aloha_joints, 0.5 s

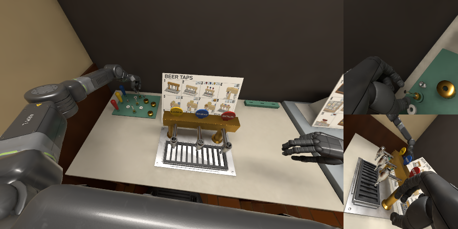R joints 105 114 -110 112 143 -71 -84, 252 -387 222, 14 38 -91, 31 86 40, 26, tips 15 26 124, 24 67 126, 7 68 126, -10 40 66, -21 39 60. L joints 78 38 -91 49 96 -40 -14, 666 320 88, 0 0 -100, -94 35 0, 11, tips 15 -29 125, 15 -65 126, 6 -43 74, -10 -40 66, -21 -39 59. Torso joints 318. Base. Head 7 52. Camera 77 8 621, 60 7 -80, 12 -99 0
[1.359, 0.663, -1.582, 0.853, 1.683, -0.691, -0.241, 0.11, 0.015, -0.029, 0.125, 0.015, -0.065, 0.126, 0.006, -0.043, 0.074, -0.010, -0.040, 0.066, -0.021, -0.039, 0.059, 1.840, 1.991, -1.917, 1.952, 2.491, -1.245, -1.469, 0.27, 0.015, 0.026, 0.124, 0.024, 0.067, 0.126, 0.007, 0.068, 0.126, -0.010, 0.040, 0.066, -0.021, 0.039, 0.060, 0.318, 0.000, 0.000, 0.000, 0.119, 0.902]

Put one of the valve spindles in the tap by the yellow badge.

[1.342, 0.641, -1.609, 0.814, 1.726, -0.659, -0.277, 0.11, 0.015, -0.029, 0.125, 0.016, -0.065, 0.125, 0.006, -0.044, 0.074, -0.010, -0.040, 0.066, -0.021, -0.040, 0.059, 1.839, 1.988, -1.929, 1.949, 2.490, -1.238, -1.479, 0.27, 0.015, 0.025, 0.124, 0.024, 0.066, 0.126, 0.007, 0.068, 0.126, -0.010, 0.040, 0.066, -0.021, 0.039, 0.060, 0.322, 0.000, 0.000, 0.000, 0.116, 0.902]
